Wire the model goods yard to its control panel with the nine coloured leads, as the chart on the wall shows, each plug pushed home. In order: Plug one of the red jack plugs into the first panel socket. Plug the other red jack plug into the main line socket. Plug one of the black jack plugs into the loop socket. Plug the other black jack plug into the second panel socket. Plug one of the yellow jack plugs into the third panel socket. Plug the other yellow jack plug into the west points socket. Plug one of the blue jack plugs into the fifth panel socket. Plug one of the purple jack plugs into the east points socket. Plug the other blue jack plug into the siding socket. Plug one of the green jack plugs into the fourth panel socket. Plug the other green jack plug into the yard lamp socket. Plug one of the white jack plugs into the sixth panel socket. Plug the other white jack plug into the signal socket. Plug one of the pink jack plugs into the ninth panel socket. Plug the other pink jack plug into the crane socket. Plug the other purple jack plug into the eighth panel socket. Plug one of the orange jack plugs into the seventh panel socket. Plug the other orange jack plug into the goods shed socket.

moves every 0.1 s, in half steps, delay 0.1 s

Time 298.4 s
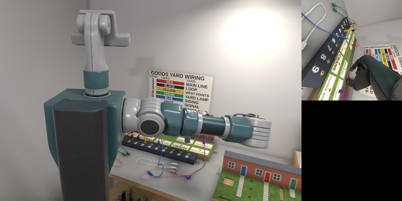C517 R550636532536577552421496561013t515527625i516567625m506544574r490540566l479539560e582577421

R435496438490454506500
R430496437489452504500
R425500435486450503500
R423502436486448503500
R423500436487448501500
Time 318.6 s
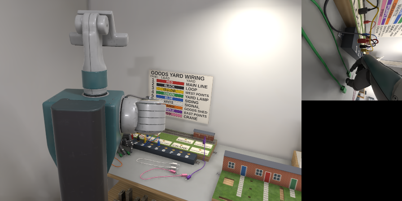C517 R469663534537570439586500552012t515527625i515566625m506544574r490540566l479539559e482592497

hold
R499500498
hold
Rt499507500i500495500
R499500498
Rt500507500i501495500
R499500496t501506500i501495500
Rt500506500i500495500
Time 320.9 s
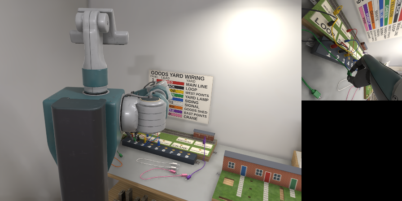C517 R478642537531588463577500564000t515537624i516558625m507544564r490541557l478541552e511567502

R547462505533476534500t504527488i503474487r499502499e622466454
R546486501531476535500t506526488
R543490505532476537500
R542500503531476540500
R544502502527474541500
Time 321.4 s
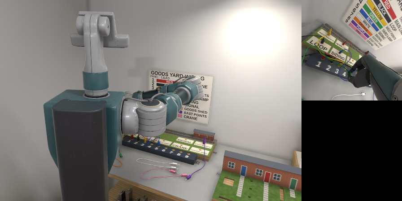C517 R490633540505600496561500579000t513538624i516558625m507545563r490543556l478542551e544560489

R545502504525474542500
R546502508524474544500e591522393
R546506508522474545500e572522394
R544508508520474546500e557520405
R546522508518476545500
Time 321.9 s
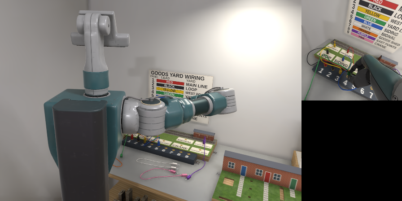C517 R500634542464592515540501592000t514538624i516558625m507545563r490543556l478542551e570566462

R547538510515478544500
R540552510511482534500
R529558508508488525500t507527488
R514548503504494516500
R504530500t505527488i505473487
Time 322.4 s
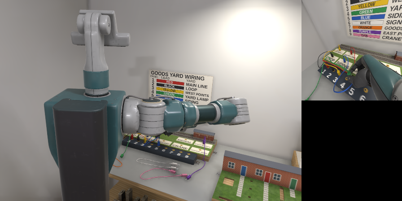C517 R510643545433573515522500598000t514538624i516558625m507545563r490543556l478542551e575571451

R499514498t504526488i505475488
Rt502518493i503482493
Rt502513496i502487496
hold
hold
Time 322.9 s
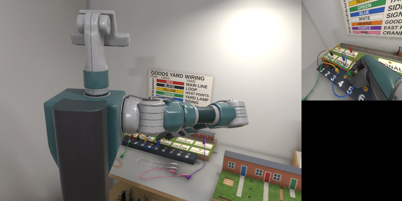C517 R510647545431571515521500598000t514537624i516559625m507545563r490543556l478542551e575574452

hold
hold
hold
hold
R497502497
hold
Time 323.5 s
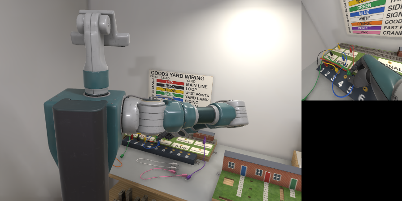C517 R510648545431571515521500598000t514537624i516559626m507545563r490543556l478542551e575574452

hold
R481506505501500504500t502517494i503483494
R466512513501500508500t502518493i503482493
R465516516501500508500t502520493i503480492
R473512513500500506500t502512496i502487496
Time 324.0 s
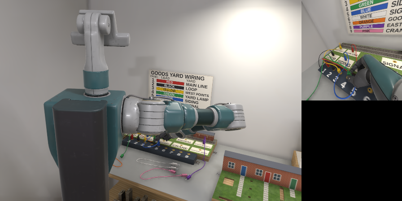C517 R506649547428568515521501598000t514537624i516559626m507545563r490543556l478542551e574577453

R486510503501500504500i502488496
R496508501
R499508498i502488496
R497504499
R495504498i502487496
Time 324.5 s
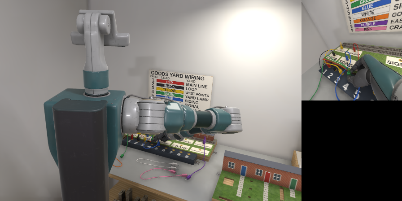C517 R504652548427566515521500598000t515537624i516559626m507545562r490543556l478542551e572582455

R495504498t501514495i503485495
R499504496t501517494i503483493
R501504497t501519493i503481492
R499504498t501521492i503479491
Rt502523491i504478491
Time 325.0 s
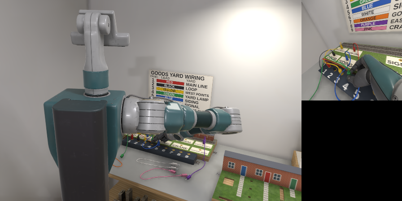C517 R504652548427566515521500598000t516537624i516559626m507545562r490543556l478542551e572582455

R497504497
hold
hold
hold
R497508497
R497510497
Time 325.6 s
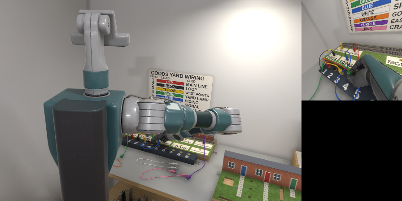C517 R504652548427566515521500598000t516538624i516559626m507545562r490543556l478542551e572582455

hold
hold
hold
R499492496
R499478496
R497478497t501519493i503480493
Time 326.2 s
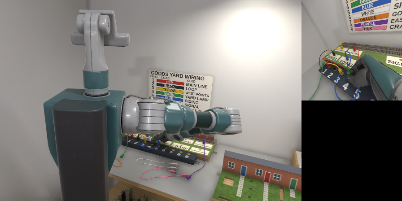C517 R504652548427566515521501598000t516538624i516559626m507545563r490543556l478542551e572582455

Rt502517494i503482493
Rt501510497i502488496
hold
hold
hold
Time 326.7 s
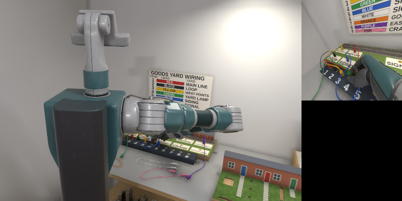C517 R504650548427566515521500598000t515537625i516559626m507545563r490543556l478542551e573580454

R495498498502500495500
R493500498503500490500
R494504496501500491500
R494508496
R495508498
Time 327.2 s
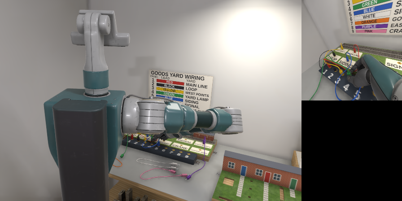C517 R504650548430570516521499598000t515537625i516559626m507545563r490543556l478542551e573582454

R497506499
R497504499
R497502497
R499502498
R504502499
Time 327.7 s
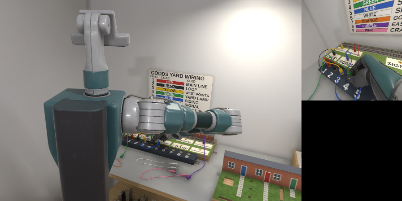C517 R503652548430570516521499598000t515537625i516559626m507545562r490543556l478542551e572583454

R501502497t501513496i502488496
R497502497t501515495i502485495
R495502498t502517494i503483494
Rt502519493i503481493
Rt502521492i504479492
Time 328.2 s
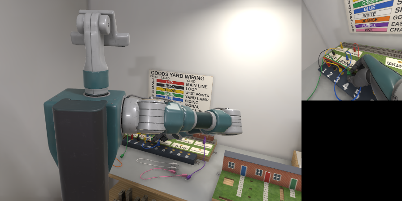C517 R504652548430570516521499598000t515537625i516559626m507545562r490543556l478542551e572583454

Rt502523490i504477490
Rt502523491
R497502499
R497506499
hold
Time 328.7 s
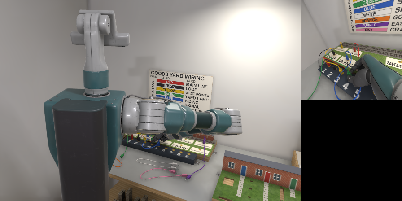C517 R504652548430570516521499598000t515538625i516558626m507545562r490543556l478542551e572583454

hold
hold
R497506497t503525490i505476490
R497510497i505476489
R499514496
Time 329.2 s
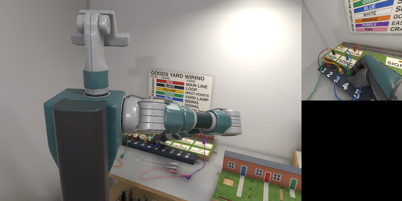C517 R503653548430570516521499598000t515537625i516558626m507545562r490543556l478542551e572584454

R498516494
R497518497
R497520497
hold
hold
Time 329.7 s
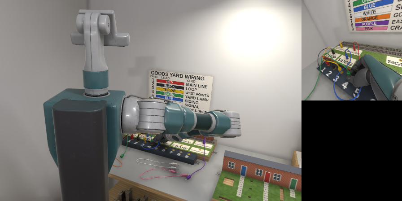C517 R504655548430570516521498598000t516537625i516558625m507545562r490543556l478542551e571586454

R496512495
R496512495500500500500
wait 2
R496508495
R496504495t501517493i503484493m500499503r500499502l500499501
R496502495t500502498i501498498r500499503l501499502
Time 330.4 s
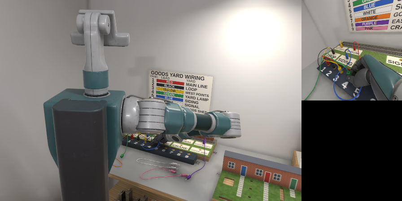C517 R504655548430569516521498598000t516537625i516558625m507546563r490543556l478542551e571586454

Rt499492500i499507500m499499510r500498508l501498507
Rt499490500i499508500m499499506r500499506
Rt499490500i499509500m500500505r500499505
Rt500495500i500504500m500500505r500500504l500499502
Rt500499500i500501500m500500505r500500505l500500501
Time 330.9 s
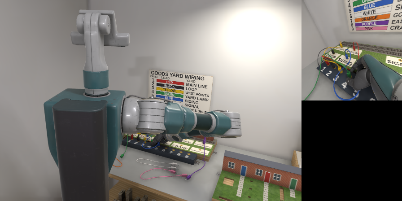C517 R504654548430570516521498598012t515528624i515566625m506544569r490541563l479540558e572586454

R495504498t500501500m499500506r500500505l500500501
R502498495m499501507r501500504
R513486495m499500506r501500501
R525468492500498500500m500500504r500500498
R529454491500496500500m500499500
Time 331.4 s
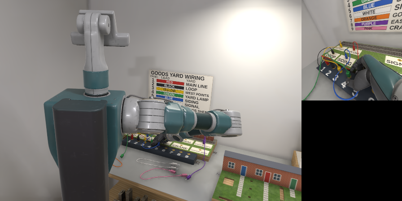C517 R505654548430570516521498598014t515527624i515567625m506544577r490541569l478539559e572584453

R516446492500492500500m500500497
R501446491500488500500m500500496
R491444493500484500500m500500498r500500499e486406529
R481440490500478500500m500500499e478408532
R470434490499474498500m500500499e475416529
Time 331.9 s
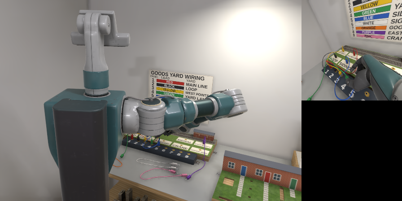C517 R509640546429569510512498599013t515527624i515566625m506544575r490540567l478539559e573562457

R460428490499470498500e479436519
R453430489499464498500e481452516
R449438490499458498500e477466524
R446456493497454499500e473486536
R447476495498452501500e472508543
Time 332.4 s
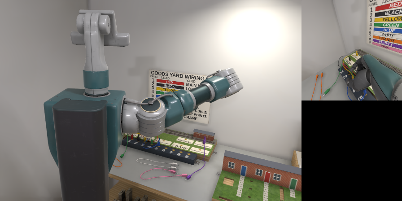C517 R499623542430570488482498598013t515527624i515566625m506544574r490540566l478539559e567546462

R447488495500448500500e469524551
R446496493500446500500e467536552
R445498492500446500500e460540557
R447506491500448500500e454542557
R447518491500452500500
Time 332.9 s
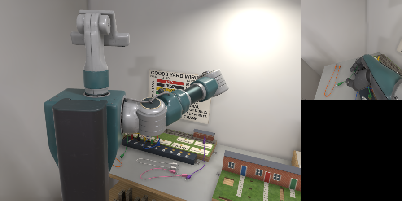C517 R485620540444570456438499579013t515527624i515566625m506544574r490540566l478539559e558551476

R447540491500456500500
R447560491500460500500
R446578489500464500500
R448588488500466500500
R453592489502470499500
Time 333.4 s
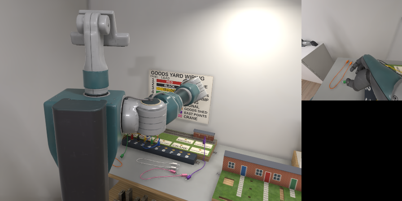C517 R472632537466570438412500548013t515527624i515566625m506544574r490540566l478539559e541563491

R460584492502474499500
R472566494500480500500
R483544496500490500500
R492526497502496499500
hold
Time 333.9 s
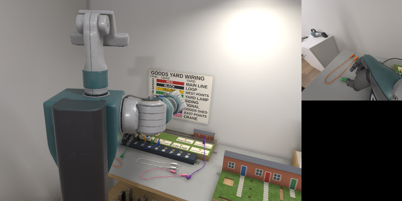C517 R464652536479570432404500529013t515527624i515566625m506544574r490540566l478539559e523580498

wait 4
R499498498
hold
hold
hold
R497506488499498498500
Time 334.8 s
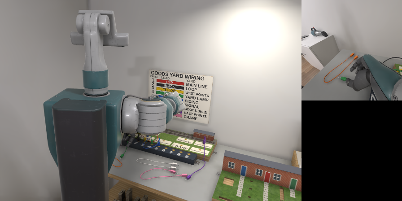C517 R464653536480571432404500528013t515527624i515566625m506544574r490540566l478539559e522581498

R496516478499496498500
R491528467500494500500
R486536460500494500500
R489534466500496500500
R493528477500496500500
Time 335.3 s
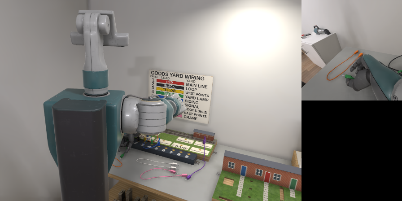C517 R462660529483570431403500524013t515527624i515566625m506544574r490540566l478539559e523583497

R497520488
R498512494
hold
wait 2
Rt500505500i500497500
hold
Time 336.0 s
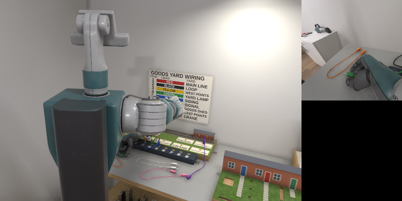C517 R462664527484570431403500523013t515527624i515566625m506544574r490540566l478539559e523586496

Ri500497500
R497500497t500504500i500496500
Rt500504500
Rt500504500i500496500
Rt499504500i500496500
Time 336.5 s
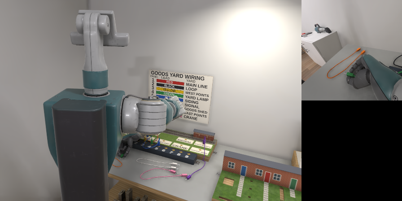C517 R462664527484570431403500523004t516534624i516562625m506544574r490540566l478539559e522586497

Rt499504500i500496500
Rt499504499i500496499
Rt500514496i502487496m500500498r500500498l501500498
Rt501521492i503480492m500500497r500500497
R499500498t500514496i502487496m500500497r500500497l501501497
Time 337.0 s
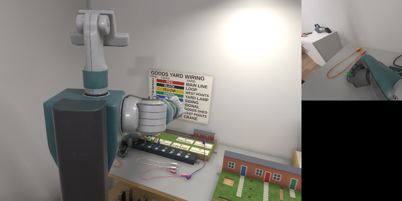C517 R462664527484570431403500523000t516536625i516559626m506544574r490540566l479539559e522586496

Rt500511497i502490497m500500497r500500497
Rm500500497r500500497l500500498
Rt500512496i502488496m500500497r500500497l500500498
R499496498t500514495i502486495m500500497r500500497l500500498
R499488498502500499500m500500497r500500497l500501498
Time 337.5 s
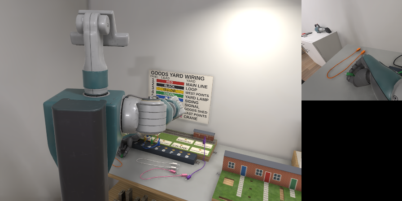C517 R462664527484570431403500523000t516537625i516559626m506544569r490540561l479540555e522586496

R504470499506498500500m500500497l500501498
R512448502512492497500t501514495m500500497r500501498l500501498
R521428509520488496500m500500497r500501498l500501498
R529416514530482495500e532416498
R537412518536478494500e534412493
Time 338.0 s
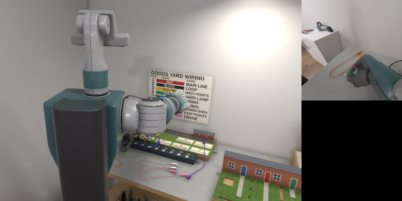C517 R465654528488576437402500518000t515537625i516559626m506544564r490541557l478541552e528576496

R543414517539474495500t502517494i503483494m500501499r499501499e535418484
R546430518540474499500t502520492i503480492
R552452523543474500500t503523491i504477491r500502499
R555470526544472502500t502521492i504479492
R555484526543472505500t501514495i502486495
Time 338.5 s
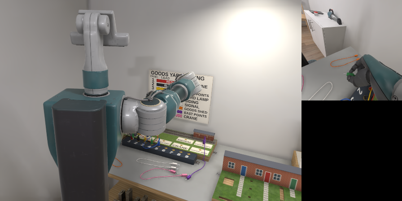C517 R478636535501595468400500495000t515538624i516559626m506545563r490542556l478542551e539556492

R558494522543472507500
R561500523544474508500t502514495
R562500527543474511500
R563500525542472514500
R564500526543472515500
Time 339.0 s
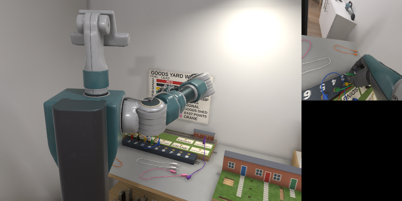C517 R494634544497600508405500470000t515537625i516559626m506545563r490543556l478542551e551556483

R564502526541472516500
R562504527540472519500
R562506527539474521500
R560516526537474524500
R554532524533474524500
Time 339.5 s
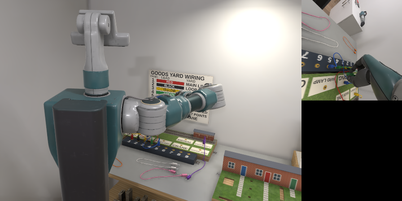C517 R511634553474588541415500447000t515537625i516559626m506545563r490543556l478542551e561565475

R540548519527478519500t502516494i503484494
R524552512520486513500
R513544506512492508500t502514495i503486495
R504530500506496504500
R499516498
